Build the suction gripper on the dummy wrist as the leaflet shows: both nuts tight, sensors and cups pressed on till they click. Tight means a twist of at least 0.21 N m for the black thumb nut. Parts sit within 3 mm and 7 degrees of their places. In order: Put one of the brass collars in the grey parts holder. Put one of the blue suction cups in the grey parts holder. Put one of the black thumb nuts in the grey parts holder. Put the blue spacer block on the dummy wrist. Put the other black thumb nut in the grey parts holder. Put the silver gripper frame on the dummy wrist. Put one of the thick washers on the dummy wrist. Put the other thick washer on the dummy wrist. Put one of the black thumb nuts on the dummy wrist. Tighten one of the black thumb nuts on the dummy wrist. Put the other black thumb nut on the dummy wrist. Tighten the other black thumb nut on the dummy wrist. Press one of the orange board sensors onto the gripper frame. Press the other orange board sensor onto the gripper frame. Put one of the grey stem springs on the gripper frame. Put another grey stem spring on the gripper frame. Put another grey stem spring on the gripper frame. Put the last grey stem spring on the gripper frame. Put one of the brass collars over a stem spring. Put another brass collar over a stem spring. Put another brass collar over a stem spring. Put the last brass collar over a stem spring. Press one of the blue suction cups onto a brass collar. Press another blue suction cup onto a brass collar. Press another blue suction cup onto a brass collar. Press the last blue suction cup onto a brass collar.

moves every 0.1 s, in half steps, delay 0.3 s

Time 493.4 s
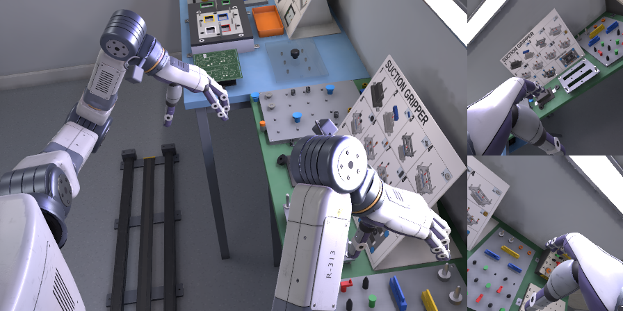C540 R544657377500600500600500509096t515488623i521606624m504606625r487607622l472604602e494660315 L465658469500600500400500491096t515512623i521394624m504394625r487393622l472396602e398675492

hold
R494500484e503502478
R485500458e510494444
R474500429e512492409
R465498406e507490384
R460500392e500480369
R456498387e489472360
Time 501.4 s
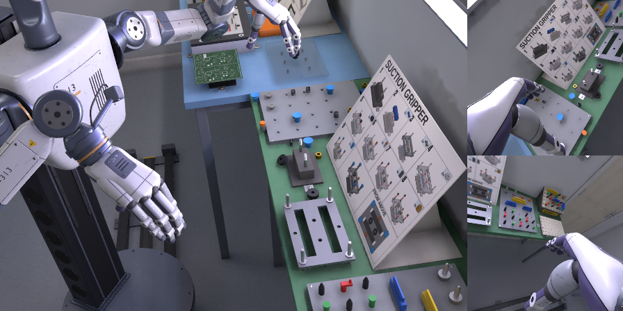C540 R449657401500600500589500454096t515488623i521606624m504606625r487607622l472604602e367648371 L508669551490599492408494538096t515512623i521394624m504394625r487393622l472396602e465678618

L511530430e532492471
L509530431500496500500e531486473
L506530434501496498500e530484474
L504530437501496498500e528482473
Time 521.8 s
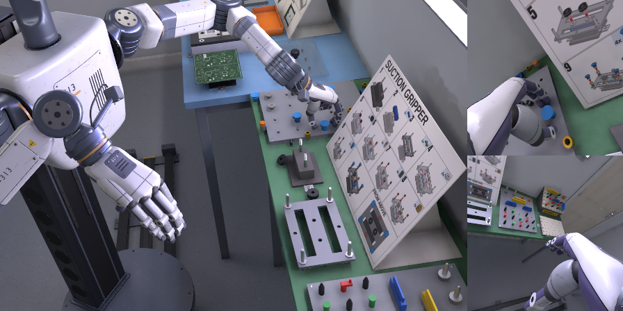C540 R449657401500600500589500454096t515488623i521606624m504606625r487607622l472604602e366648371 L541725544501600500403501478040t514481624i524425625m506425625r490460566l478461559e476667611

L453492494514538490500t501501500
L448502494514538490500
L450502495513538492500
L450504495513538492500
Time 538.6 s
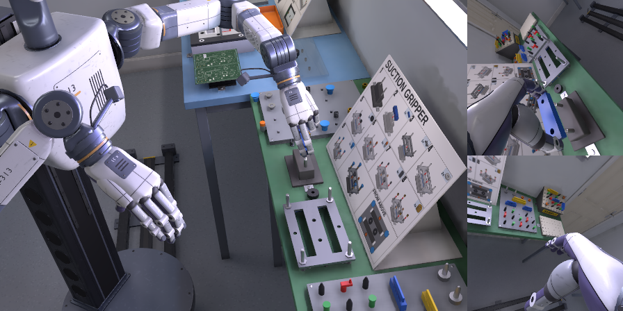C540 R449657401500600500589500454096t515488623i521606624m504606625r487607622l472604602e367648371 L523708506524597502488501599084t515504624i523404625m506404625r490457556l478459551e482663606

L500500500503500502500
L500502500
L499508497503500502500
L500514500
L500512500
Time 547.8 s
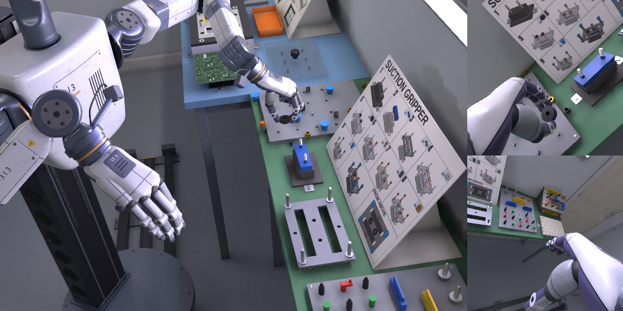C540 R449657401500600500589500454096t515488623i521606624m504606625r487607622l472604602e367648371 L514717540507600494401507513022t515473624i523434625m506437625r490457557l478459552e463658625

L498514499t500499500i499500500m500500501r500500499l500500499
Lt500502500i500498500m500498501r500499499l500500499
Lt500504500i500496500m500496501
Lt500509500i500492500m500489500r500500502l500500502
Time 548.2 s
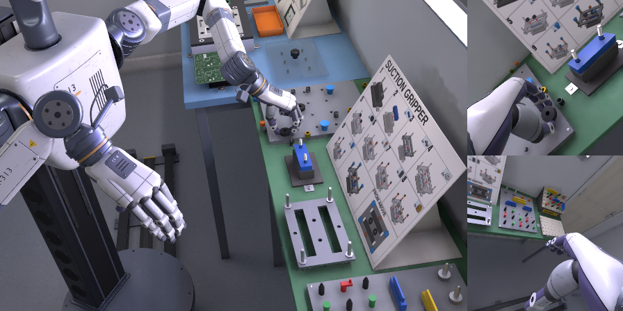C540 R449657401500600500589500454096t515488623i521606624m504606625r487607622l472604602e367648371 L514727541506600494401507512023t515474624i524434626m506436624r490458558l478459553e463660625

Lt500510501m500491500l501501504
Lt500510500r500502506l500501503
Lt500508500l501502503
Lt500507500r500500503l501502503
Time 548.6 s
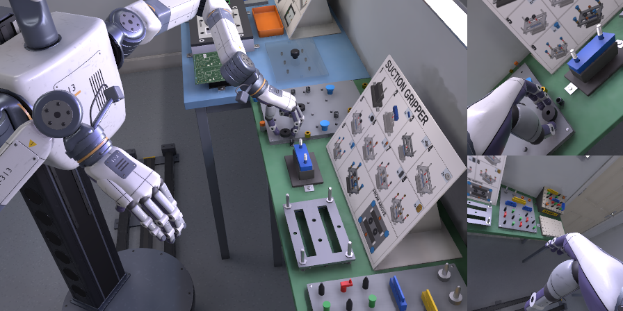C540 R449657401500600500589500454096t515488623i521606624m504606625r487607622l472604602e367648371 L514727541506600494401507512034t515477624i523428626m506429626r490458558l478459553e463660625

Lr500500502
Lt500503501i501501500r500500502l500500502
hold
Lr500500502
Lt500501501r500501501l500499501
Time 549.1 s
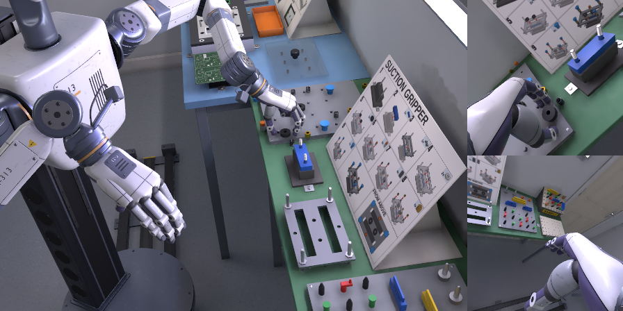C540 R449657401500600500589500454096t515488623i521606624m504606625r487607622l472604602e367648371 L514726541506600494401507512044t515484624i523425626m506426626r490459564l479462558e463660625

Lt500501500
L500500500
L500478500t500501500
L501450498500498500500t499500500
L503420488500496500500t500497500
L503408471500494500500i500499500
L506420441502494501500
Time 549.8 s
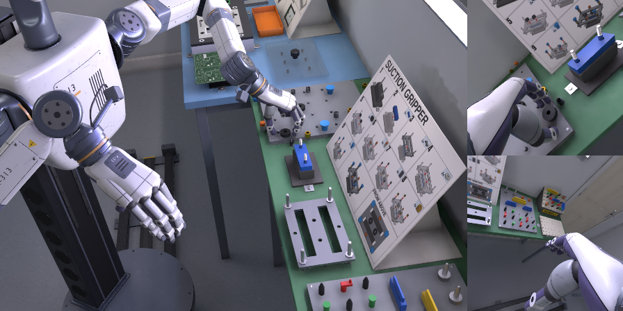C540 R449657401500600500589500454096t515488623i521606624m504606625r487607622l472604602e367648371 L514725541506600494401507512044t515484625i524426626m506426626r490460566l478461559e463660625

L511446416503494502500e580546422
L516476395502492504500
L516496388501492503500m500499500
L513510385501494503500
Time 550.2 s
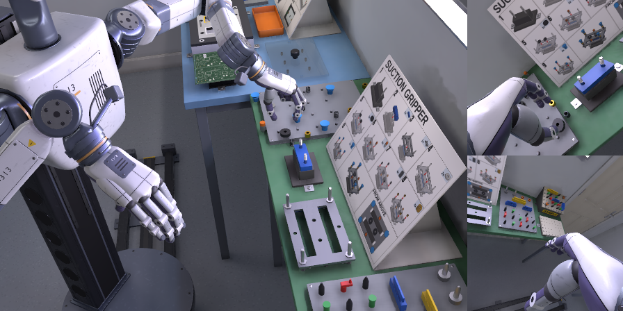C540 R449657401500600500589500454096t515488623i521606624m504606625r487607622l472604602e367648371 L514709535506600495401507509041t515482625i524425626m506425626r490460566l478461559e467661622

L513512388502494501500
L513514388503492502500
L513512388502492501500t500501500i500499500e541524376
L513512385502492501500e533514377
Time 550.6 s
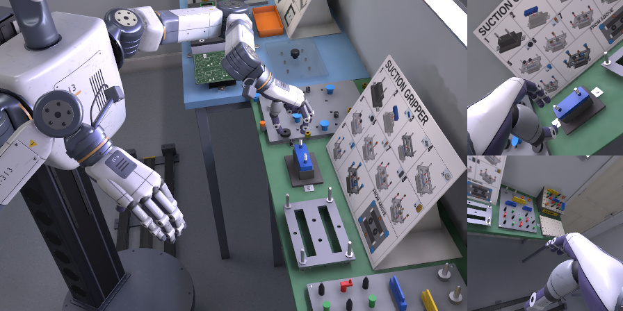C540 R449657401500600500589500454096t515488623i521606624m504606625r487607622l472604602e367648371 L517707514504600496400504504042t515482625i524425626m506425626r490460566l478461559e484672600

L515512386502494501500
L513514388502494501500
L513514388502494501500
L513512388502492501500
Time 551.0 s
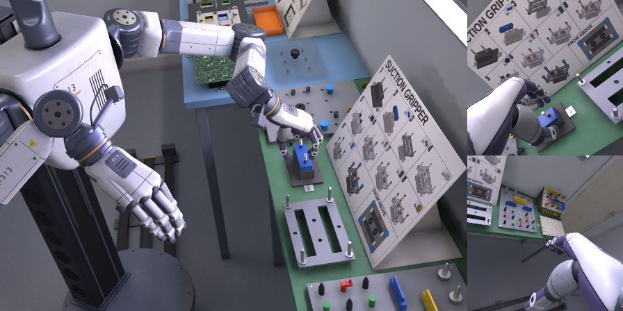C540 R449657401500600500589500454096t515488623i521606624m504606625r487607622l472604602e367648371 L520709491503600498400503499043t515482625i524424626m506425626r490460566l478461559e493677574

L515514386502492501500
L513518395500494500500e487492392
L511526406500494500500e482492403
L508538438e482502437
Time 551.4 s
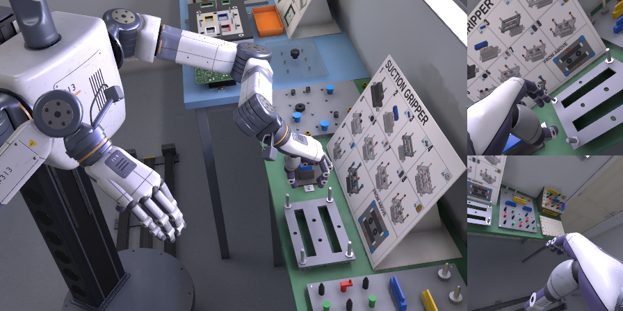C540 R449657401500600500589500454096t515488623i521606624m504606625r487607622l472604602e367648371 L522712469501600500400501494043t515482625i524424626m506425626r490460566l478461559e494679550

L504544469
L503534495
L502514501
hold
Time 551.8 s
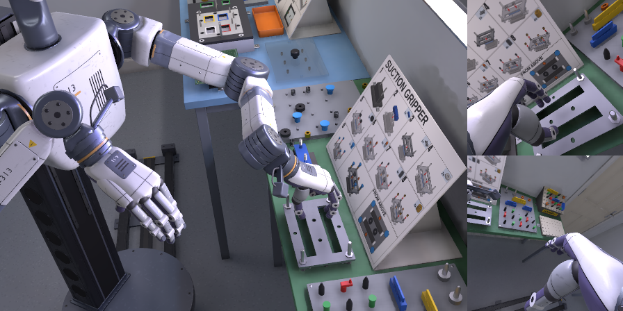C540 R449657401500600500589500454096t515488623i521606624m504606625r487607622l472604602e367648371 L524717450500600501401500490043t515482625i524424626m506425626r490460566l479461559e490678530

hold
hold
L500516500499500502500
L500530500
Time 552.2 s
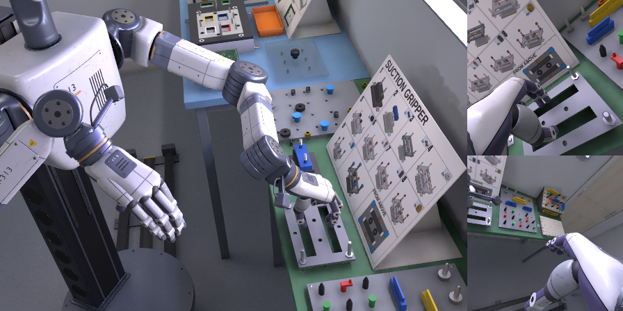C540 R449657401500600500589500454096t515488623i521606624m504606625r487607622l472604602e367648371 L525721449500600500401500490043t515482625i524424626m506425626r490460566l479461559e490680530

L500534500
L498526499500498500500
L498516499
Lm500499500
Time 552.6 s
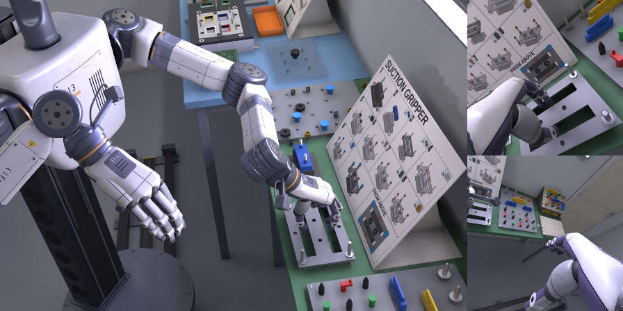C540 R449657401500600500589500454096t515488623i521606624m504606625r487607622l472604602e367648371 L525724449500600500401500490043t515482625i524424626m506425626r490460566l479461559e489681530

Lm500498500
Lt500494500i500507500m500505500
Lt500494499i499504499m500502500
Lt501481496i499510498m500508498r500499498l500500498
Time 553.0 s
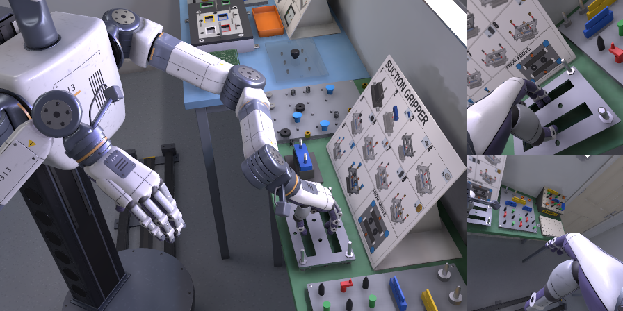C540 R449657401500600500589500454096t515488623i521606624m504606625r487607622l472604602e367648371 L524727449500600500401500489041t515482625i524424626m506426625r490460566l479461559e488683530

Lt503471490i498515496m500514495r500500497l501500497
Lt503469489i498516496m499516495
Li498516496r500500497l501499498
Li498517495m499516495r500500497l500500498
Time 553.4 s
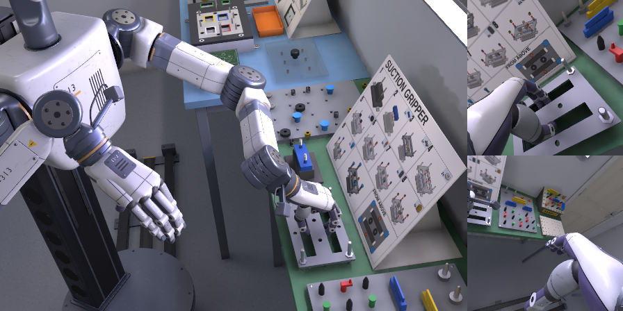C540 R449657401500600500589500454096t515488623i521606624m504606625r487607622l472604602e367648371 L524727449500600500401500489030t515474624i524430625m506429624r490460565l478461558e488683530

Ll500500498
Lr500500497l500500498
L502496501
L500490500t503470489r500499497l500499498
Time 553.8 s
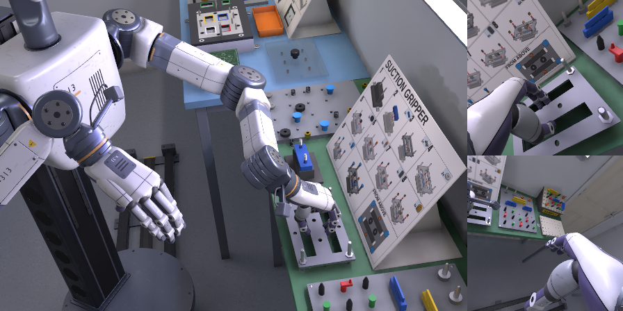C540 R449657401500600500589500454096t515488623i521606624m504606625r487607622l472604602e367648371 L524727449500600500401500489028t515474624i523431625m506430625r491460561l479460555e488683530

L500480500
L500472500
L500476500m500515494r499499499l500499498
L499486502
hold
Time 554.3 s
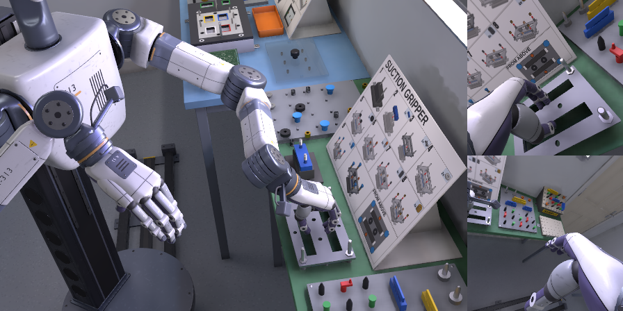C540 R449657401500600500589500454096t515488623i521606624m504606625r487607622l472604602e367648371 L525726449500600500401500489028t515474624i523431625m506431625r491459558l479459553e488682530

L500496500r500499499
hold
L500484500
L499458504
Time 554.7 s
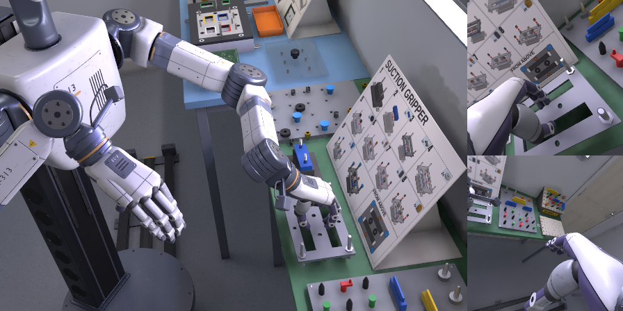C540 R449657401500600500589500454096t515488623i521606624m504606625r487607622l472604602e367648371 L524723449500600500401500489028t515474624i523431625m506431625r490458557l478458551e489681530

L499434519e518468517
L498422545
L498432574
L497448597502502501500
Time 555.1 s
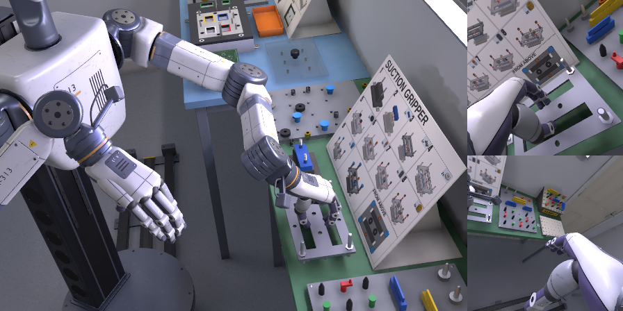C540 R449657401500600500589500454096t515488623i521606624m504606625r487607622l472604602e367648371 L525720450500600500401500489028t515474624i523431625m507431625r490458556l478458551e489680530

L496464609
L495470613503500499500e511494604
L495472613e505490605
L495470613e500488607
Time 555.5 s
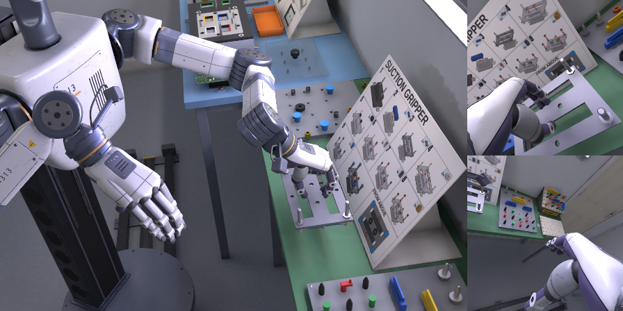C540 R449657401500600500589500454096t515488623i521606624m504606625r487607622l472604602e367648371 L524707462500600500401500489028t515474624i523431625m507431625r490458556l478458551e494676542

L495474613e493488606
L497478614502502501500
L497502600t504469488i499515496r500499500
L498536571
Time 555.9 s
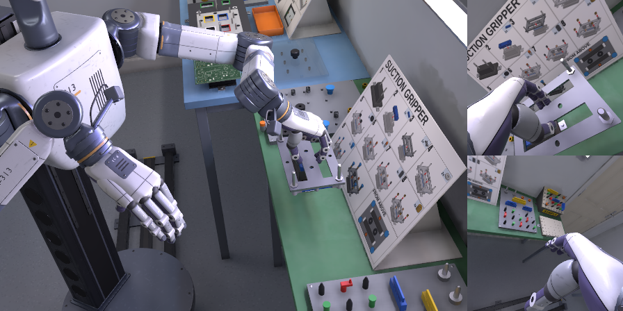C540 R449657401500600500589500454096t515488623i521606624m504606625r487607622l472604602e366648371 L524701485501600501401501489028t515474624i523431625m507431625r490458556l478458551e495674563

L497558539502500501500
L499554516
L501536503
L500516500
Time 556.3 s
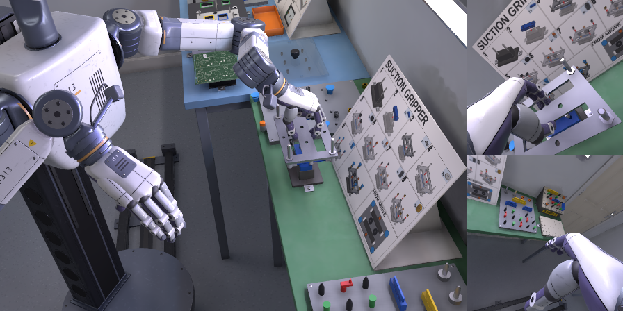C540 R449657401500600500589500454096t515488623i521606624m504606625r487607622l472604602e366648371 L523702504501600501400501490028t515474624i524431625m507431625r490457556l478458551e491674582

hold
hold
hold
L497500501
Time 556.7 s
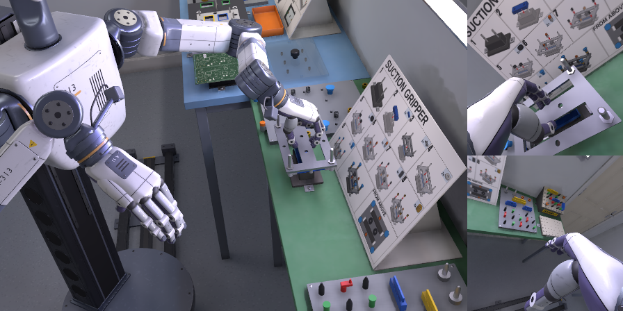C540 R449657401500600500589500454096t515488623i521606624m504606625r487607622l472604602e366648371 L523710506500600502400500490028t515474624i524431625m507431625r490457556l478458551e489677585

L497502501
L497508501
L500512500
L500510500
hold
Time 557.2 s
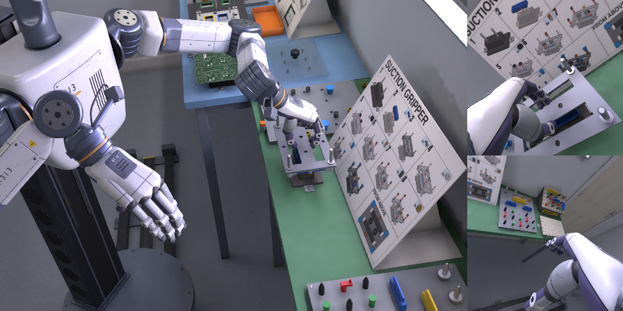C540 R449657401500600500589500454096t515488623i521606624m504606625r487607622l472604602e367648371 L523711506500600502400500490028t515474624i524431625m507431625r490457556l478458551e489677585

hold
hold
L499510502
L499524502
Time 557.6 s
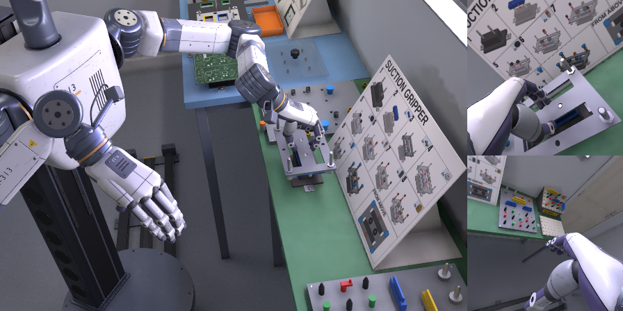C540 R449657401500600500589500454096t515488623i521606624m504606625r487607622l472604602e367648371 L523713506500600502400500490028t515474624i524431625m507431625r490457556l478458551e489678585

L500530500
L500524500t502476492i498512497m499512496e497506501
L500514500t501492498i499504499m500504499e501496503
Lt500501500i500499500m500499500e502496501
Lt500503500i500497500m500497500
